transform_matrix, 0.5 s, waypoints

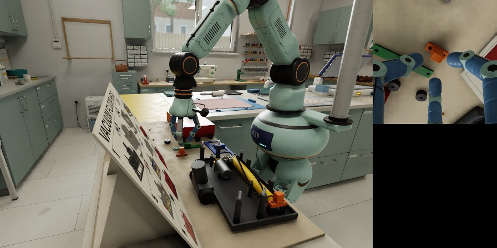R 500 95 75, 0 0 -100, 100 1 0, 35, tips 0 -25 146, 22 13 146, -22 13 147. Base. Camera 690 705 353, -30 -90 -33, -95 31 2
matrix: -0.008 1.000 -0.002 0.500 1.000 0.008 -0.001 0.095 -0.001 -0.002 -1.000 0.075; gripper: 0.035; thumb: 0.000 -0.025 0.146; index: 0.022 0.013 0.146; middle: -0.022 0.013 0.147
base: 0.000 0.000 0.000

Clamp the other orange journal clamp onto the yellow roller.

matrix: -0.007 1.000 -0.002 0.498 1.000 0.007 0.002 0.097 0.002 -0.002 -1.000 0.040; gripper: 0.034; index: 0.023 0.013 0.146
